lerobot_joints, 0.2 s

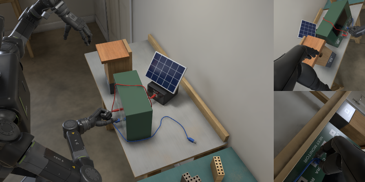R joints 52 26 -102 117 -38 -79 4, 434 -16 44, 94 -32 -11, 30 94 -13, 0, tips 5 45 120, 23 48 124, 7 46 63, -10 43 56, -22 42 51. L joints 82 75 -35 126 101 -98 21, 329 294 330, -6 8 -99, -86 51 9, 96, tips 15 12 123, 21 -106 124, 4 -106 125, -13 -107 122, -28 -104 102. Torso joints 291. Base. Camera 308 -812 1049, 20 68 -71, 96 -28 0
{"right_j1.pos": 51.8, "right_j2.pos": 26.0, "right_j3.pos": -102.4, "right_j4.pos": 116.6, "right_j5.pos": -38.1, "right_j6.pos": -78.5, "right_j7.pos": 3.7, "right_grip.pos": 0, "right_thumb_x.pos": 4.7, "right_thumb_y.pos": 45.3, "right_thumb_z.pos": 120.4, "right_index_x.pos": 23.0, "right_index_y.pos": 48.1, "right_index_z.pos": 124.2, "right_middle_x.pos": 6.6, "right_middle_y.pos": 45.6, "right_middle_z.pos": 63.1, "right_ring_x.pos": -9.9, "right_ring_y.pos": 42.6, "right_ring_z.pos": 55.9, "right_little_x.pos": -21.7, "right_little_y.pos": 41.8, "right_little_z.pos": 50.7, "left_j1.pos": 81.7, "left_j2.pos": 74.9, "left_j3.pos": -35.5, "left_j4.pos": 125.7, "left_j5.pos": 101.2, "left_j6.pos": -98.3, "left_j7.pos": 20.7, "left_grip.pos": 100, "left_thumb_x.pos": 15.0, "left_thumb_y.pos": 12.0, "left_thumb_z.pos": 123.1, "left_index_x.pos": 21.1, "left_index_y.pos": -105.7, "left_index_z.pos": 124.2, "left_middle_x.pos": 4.0, "left_middle_y.pos": -106.3, "left_middle_z.pos": 125.3, "left_ring_x.pos": -12.6, "left_ring_y.pos": -106.9, "left_ring_z.pos": 121.5, "left_little_x.pos": -28.2, "left_little_y.pos": -104.4, "left_little_z.pos": 102.2, "t1.pos": 290.7, "forward.pos": 0.0, "left.pos": 0.0, "turn_left.pos": 0.0}

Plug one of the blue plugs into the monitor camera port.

{"right_j1.pos": 52.1, "right_j2.pos": 26.0, "right_j3.pos": -102.2, "right_j4.pos": 116.0, "right_j5.pos": -38.0, "right_j6.pos": -78.0, "right_j7.pos": 3.9, "right_grip.pos": 0, "right_thumb_x.pos": 16.9, "right_thumb_y.pos": 54.9, "right_thumb_z.pos": 116.8, "right_index_x.pos": 19.4, "right_index_y.pos": 35.5, "right_index_z.pos": 118.0, "right_middle_x.pos": 6.6, "right_middle_y.pos": 44.7, "right_middle_z.pos": 63.5, "right_ring_x.pos": -10.4, "right_ring_y.pos": 42.2, "right_ring_z.pos": 56.5, "right_little_x.pos": -21.3, "right_little_y.pos": 41.8, "right_little_z.pos": 50.6, "left_j1.pos": 81.7, "left_j2.pos": 74.9, "left_j3.pos": -35.5, "left_j4.pos": 125.7, "left_j5.pos": 101.2, "left_j6.pos": -98.3, "left_j7.pos": 20.7, "left_grip.pos": 100, "left_thumb_x.pos": 15.0, "left_thumb_y.pos": 12.0, "left_thumb_z.pos": 123.1, "left_index_x.pos": 21.1, "left_index_y.pos": -105.7, "left_index_z.pos": 124.2, "left_middle_x.pos": 4.0, "left_middle_y.pos": -106.3, "left_middle_z.pos": 125.3, "left_ring_x.pos": -12.6, "left_ring_y.pos": -106.9, "left_ring_z.pos": 121.5, "left_little_x.pos": -28.2, "left_little_y.pos": -104.4, "left_little_z.pos": 102.2, "t1.pos": 290.7, "forward.pos": 0.0, "left.pos": 0.2, "turn_left.pos": 0.0}
